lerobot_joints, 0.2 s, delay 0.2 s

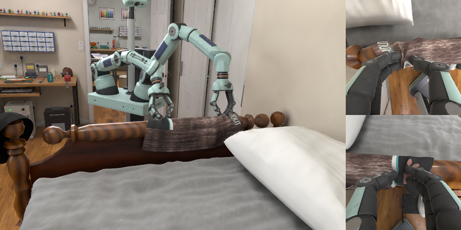R joints -66 84 -2 34 -42 50 111, 496 577 1090, 48 47 -74, 70 -71 0, 19, tips 0 -26 177, 15 14 178, -15 17 178. L joints 49 16 -27 84 -6 59 40, 282 832 1104, 17 17 -97, 70 -71 0, 20, tips 0 24 177, 15 -16 179, -15 -21 178. Torso joints 578. Camera 1598 1186 1526, -85 -42 -32, -46 89 5
{"right_j1.pos": -66.2, "right_j2.pos": 83.7, "right_j3.pos": -2.1, "right_j4.pos": 34.1, "right_j5.pos": -42.0, "right_j6.pos": 50.2, "right_j7.pos": 111.0, "right_grip.pos": 12, "right_thumb_x.pos": 0.0, "right_thumb_y.pos": -26.0, "right_thumb_z.pos": 176.7, "right_index_x.pos": 15.2, "right_index_y.pos": 13.7, "right_index_z.pos": 178.2, "right_middle_x.pos": -15.2, "right_middle_y.pos": 17.1, "right_middle_z.pos": 178.4, "left_j1.pos": 48.7, "left_j2.pos": 15.6, "left_j3.pos": -26.7, "left_j4.pos": 83.8, "left_j5.pos": -5.9, "left_j6.pos": 59.4, "left_j7.pos": 40.2, "left_grip.pos": 13, "left_thumb_x.pos": 0.0, "left_thumb_y.pos": 23.9, "left_thumb_z.pos": 177.1, "left_index_x.pos": 15.2, "left_index_y.pos": -15.9, "left_index_z.pos": 178.5, "left_middle_x.pos": -15.2, "left_middle_y.pos": -20.7, "left_middle_z.pos": 178.4, "t1.pos": 578.1}

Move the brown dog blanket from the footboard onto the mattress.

{"right_j1.pos": -66.3, "right_j2.pos": 84.0, "right_j3.pos": -2.2, "right_j4.pos": 33.7, "right_j5.pos": -42.0, "right_j6.pos": 50.5, "right_j7.pos": 111.0, "right_grip.pos": 0, "right_thumb_x.pos": 0.0, "right_thumb_y.pos": -18.2, "right_thumb_z.pos": 176.5, "right_index_x.pos": 15.2, "right_index_y.pos": 5.3, "right_index_z.pos": 177.9, "right_middle_x.pos": -15.2, "right_middle_y.pos": 8.4, "right_middle_z.pos": 178.2, "left_j1.pos": 48.6, "left_j2.pos": 15.6, "left_j3.pos": -26.7, "left_j4.pos": 83.8, "left_j5.pos": -6.0, "left_j6.pos": 59.4, "left_j7.pos": 40.4, "left_grip.pos": 1, "left_thumb_x.pos": 0.0, "left_thumb_y.pos": 13.8, "left_thumb_z.pos": 176.3, "left_index_x.pos": 15.2, "left_index_y.pos": -6.6, "left_index_z.pos": 177.5, "left_middle_x.pos": -15.2, "left_middle_y.pos": -12.1, "left_middle_z.pos": 177.5, "t1.pos": 578.1}
